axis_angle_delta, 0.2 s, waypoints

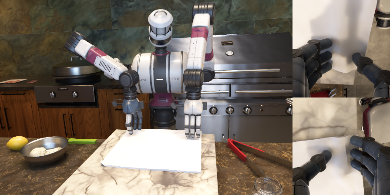R 439 -107 41, -2 0 -100, -99 14 2, 30, tips 0 -25 145, 23 23 147, 0 23 147, -23 23 147. L 464 166 40, 2 0 -100, -99 13 -2, 32, tips 0 27 145, 23 -23 146, 0 -23 146, -23 -23 146. Camera 1416 134 436, -96 -17 -24, -16 99 -5

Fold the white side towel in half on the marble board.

right position: 0.1 0.0 -0.2; rotation: -0.06 0.80 0.59 0.3; gripper: 2.1; thumb: 0.0 0.5 0.0; index: 0.0 -0.5 0.0; middle: 0.0 -0.5 0.0; ring: 0.0 -0.5 0.0
left position: 0.1 0.0 -0.2; rotation: -0.87 -0.49 0.09 0.1; gripper: 1.4; thumb: 0.0 -0.3 0.0; index: 0.0 0.4 0.0; middle: 0.0 0.4 0.0; ring: 0.0 0.4 0.0
